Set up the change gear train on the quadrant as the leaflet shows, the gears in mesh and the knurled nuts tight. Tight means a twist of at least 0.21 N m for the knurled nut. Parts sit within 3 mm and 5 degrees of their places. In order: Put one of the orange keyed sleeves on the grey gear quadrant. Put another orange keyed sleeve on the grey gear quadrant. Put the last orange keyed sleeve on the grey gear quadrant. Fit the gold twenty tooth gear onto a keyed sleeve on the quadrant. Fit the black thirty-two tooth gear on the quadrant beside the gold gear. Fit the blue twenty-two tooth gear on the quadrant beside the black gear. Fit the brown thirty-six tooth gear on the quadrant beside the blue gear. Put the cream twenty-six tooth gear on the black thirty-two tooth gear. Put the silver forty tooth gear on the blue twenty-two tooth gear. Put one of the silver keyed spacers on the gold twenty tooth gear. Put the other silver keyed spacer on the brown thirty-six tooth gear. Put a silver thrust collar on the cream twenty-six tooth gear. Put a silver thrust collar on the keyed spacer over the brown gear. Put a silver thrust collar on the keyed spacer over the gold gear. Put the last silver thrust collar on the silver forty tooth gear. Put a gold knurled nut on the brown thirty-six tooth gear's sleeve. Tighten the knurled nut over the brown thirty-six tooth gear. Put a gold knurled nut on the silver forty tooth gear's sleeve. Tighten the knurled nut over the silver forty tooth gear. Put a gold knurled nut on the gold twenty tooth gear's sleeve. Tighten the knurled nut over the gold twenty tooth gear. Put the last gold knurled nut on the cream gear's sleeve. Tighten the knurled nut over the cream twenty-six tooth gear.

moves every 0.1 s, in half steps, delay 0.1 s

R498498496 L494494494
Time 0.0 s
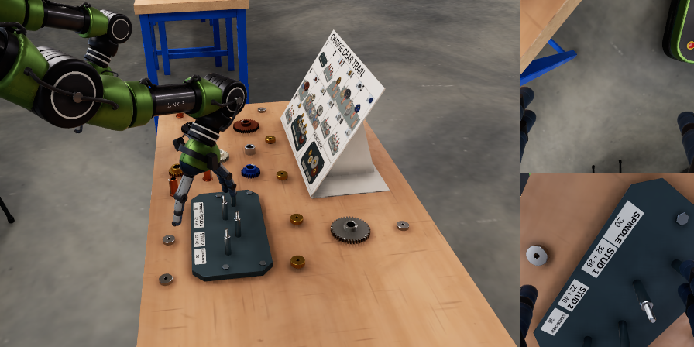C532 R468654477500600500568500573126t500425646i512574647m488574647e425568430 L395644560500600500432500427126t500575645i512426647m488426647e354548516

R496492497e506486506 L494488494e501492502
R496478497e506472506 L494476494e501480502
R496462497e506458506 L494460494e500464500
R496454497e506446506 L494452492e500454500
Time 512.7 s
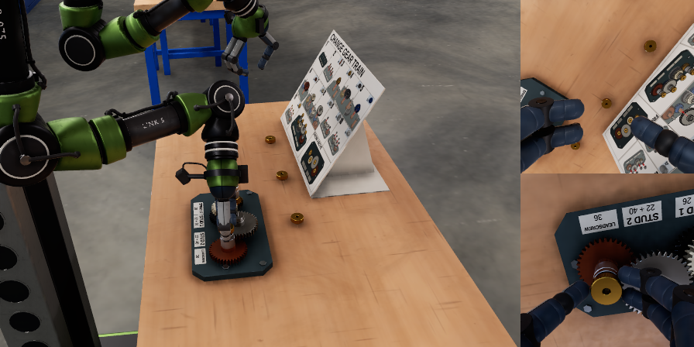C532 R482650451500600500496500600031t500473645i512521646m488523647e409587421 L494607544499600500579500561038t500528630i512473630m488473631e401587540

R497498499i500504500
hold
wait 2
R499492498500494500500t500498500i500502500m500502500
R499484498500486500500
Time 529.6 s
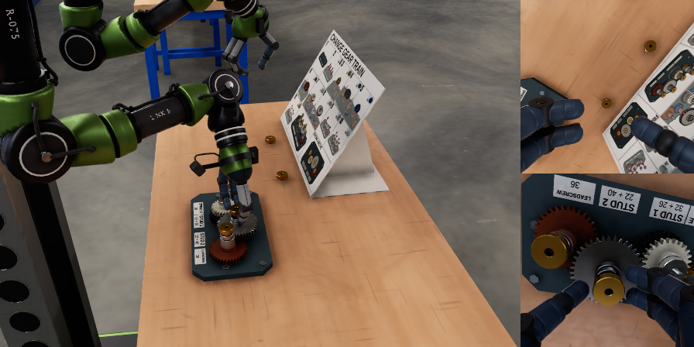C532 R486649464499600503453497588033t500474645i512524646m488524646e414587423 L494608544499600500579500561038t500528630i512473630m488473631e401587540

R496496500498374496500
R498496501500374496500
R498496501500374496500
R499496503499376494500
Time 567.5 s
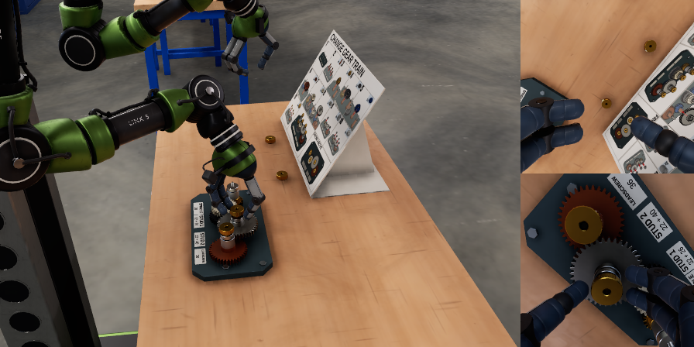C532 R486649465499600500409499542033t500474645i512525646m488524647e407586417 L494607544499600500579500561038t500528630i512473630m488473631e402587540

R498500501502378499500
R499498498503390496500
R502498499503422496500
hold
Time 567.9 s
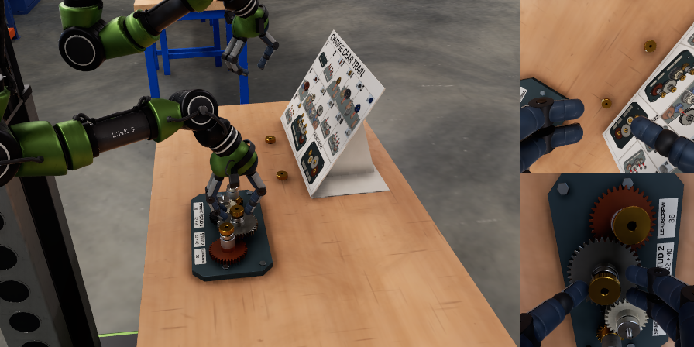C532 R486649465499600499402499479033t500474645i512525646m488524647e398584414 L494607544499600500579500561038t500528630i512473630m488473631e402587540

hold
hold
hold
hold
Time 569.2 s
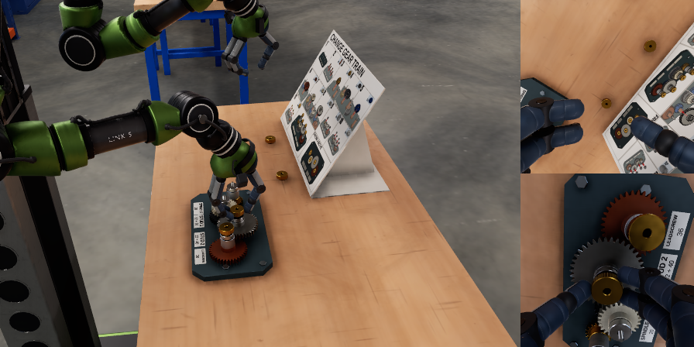C532 R486649465500600500405500468023t500477646i512517647m488517647e396583414 L494607544499600500579500561038t500528630i512473630m488473631e402587540

R498500501500588500500t500503499i500498499m500497499
R498500501499600498500t500508498i500496498m500493498
R501498502499604498500t500513496i500494497m500490497
R501498502499606498500t500514495i500492497m500490497
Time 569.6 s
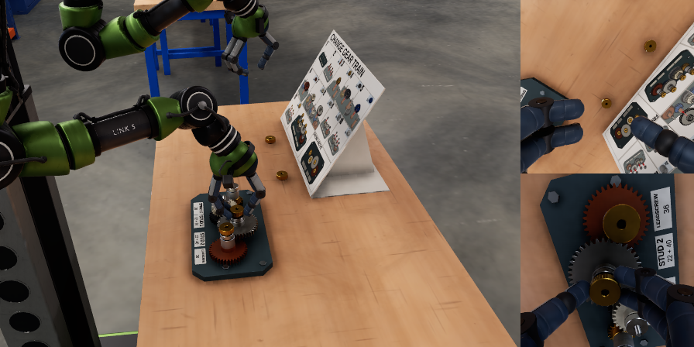C532 R486649465499600500400499507021t500477645i512515647m488516647e400584413 L494607544499600500579500561038t500528630i512473630m488473631e402587540

R500498500499606498500t500512496i500494497m500492497
R500496500499606498500t500509497i500494498m500493497
R500498500499606498500t500510497m500491497
R500498500497606499500t500509497i500494498m500492497
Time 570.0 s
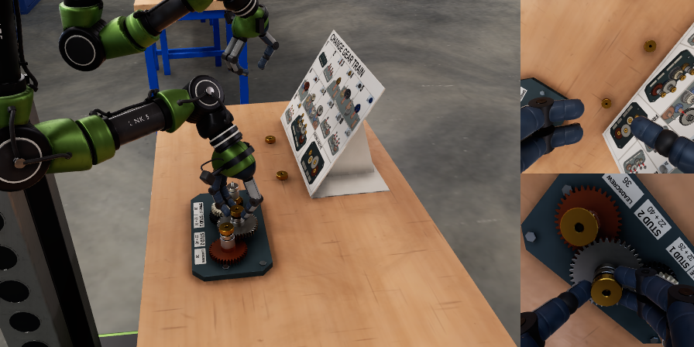C532 R486649465500600501420500560019t500479645i512515646m488516647e408586417 L494607544499600500579500561038t500528630i512473630m488473631e402587540

R500498500498606501500t500510497i500493498m500491497
R500498500498598501500t500511496i500492497m500490496
R500498500498570501500t500512496i500491497m500489496
R500496500498540501500
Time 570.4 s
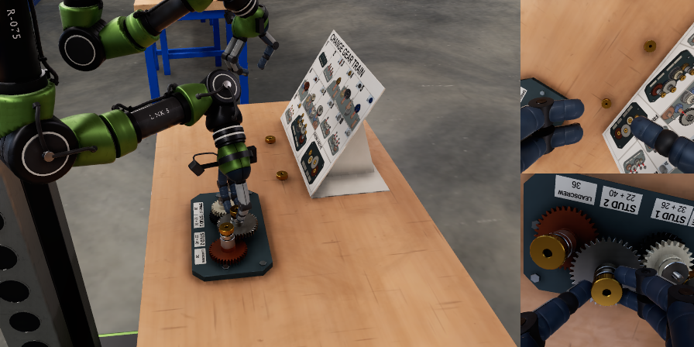C532 R486650465500600500465500594019t500479645i512515646m488516647e415587424 L494607544500600500579500561038t500528630i512473630m488473631e401587540

hold
hold
hold
Rt500510497i500493497m500491497
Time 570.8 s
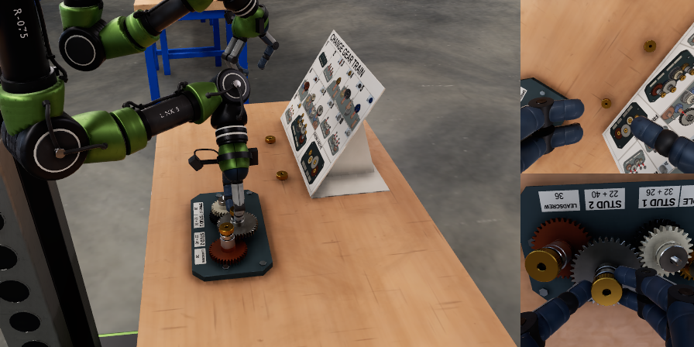C532 R486649465500600499482501598019t500479645i512515646m488516647e417588426 L494607544499600500579500561038t500528630i512473630m488473631e401587540

Rt500507498i500494498m500493498
Rt500502499i500498499m500498499
Rt500499500i500501500m500501500
R499498498t500498500i500502500m500502500
Rt500497500i500503500m500503500
Rt500496500i500505500m500505500
Ri500508500m500506500
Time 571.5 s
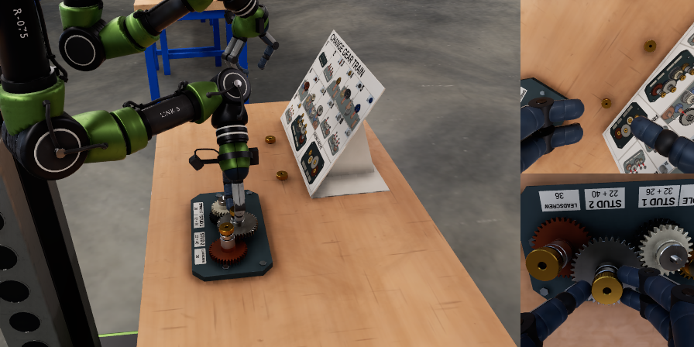C532 R486649465500600499482501598025t500476645i512518647m488519647e418588426 L494607544499600500579500561038t500528630i512473630m488473631e402587540

Rt500499500
Ri500504500
Ri500501500
R497500499500492500500
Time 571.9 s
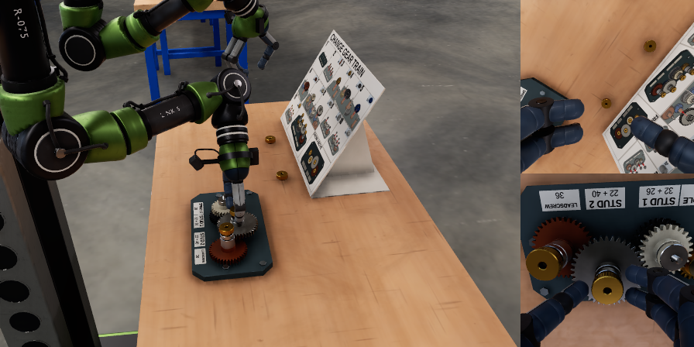C532 R486649465500600499482501598033t500474645i512525647m488524647e418588426 L494607544499600500579500561038t500528630i512473630m488473631e401587540

R497500499500458500500
R497500499502422499500
R497498499502394499500
R497496499500380500500
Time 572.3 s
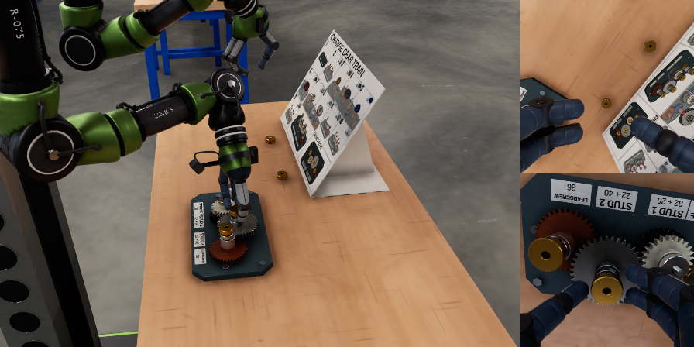C532 R486649465500600500459500591033t500474645i512525647m488524647e416587425 L494608544499600500579500561038t500528630i512473630m488473631e401587540

R496496500499376498500
R496496497501374497500
R497498499501374497500
R499498498501374497500
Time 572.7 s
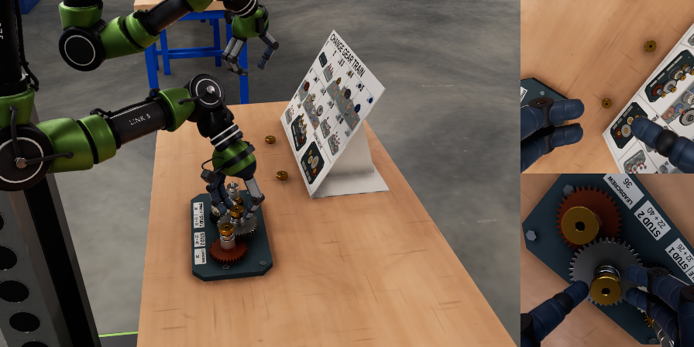C532 R486649465499600500411499545033t500474645i512525647m488524647e407586417 L494607544499600500579500561038t500528630i512473630m488473631e401587540

R499498498501378497500
R499498498503384496500
R500496500503416496500
R503496501503450496500
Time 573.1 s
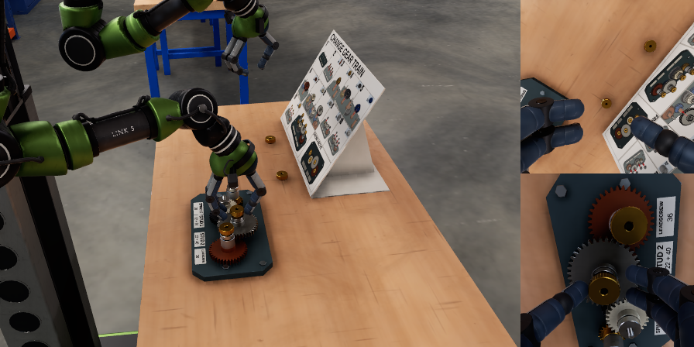C532 R485649465499600499402499481033t500474645i512525647m488524647e399584413 L494607544499600500579500561038t500528630i512473630m488473631e402587540

hold
hold
hold
hold
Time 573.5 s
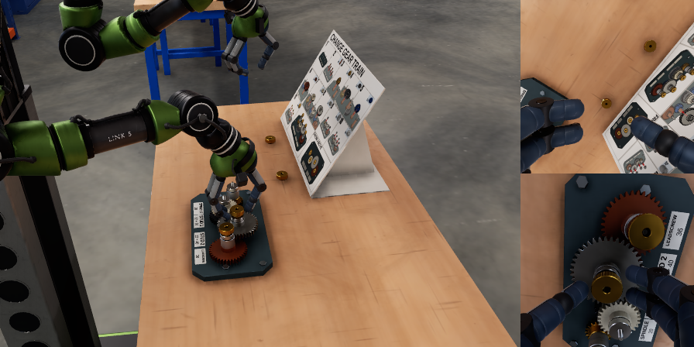C532 R486649465500600500406500467033t500474645i512525647m488524647e396583414 L494607544499600500579500561038t500528630i512473630m488473631e402587540

Rt500503500i500496500m500496500
Rt500504500i500495500m500494500
Rt500504500i500495500
Rt500504501i500495500m500494500
Rt500499500i500495500m500494500
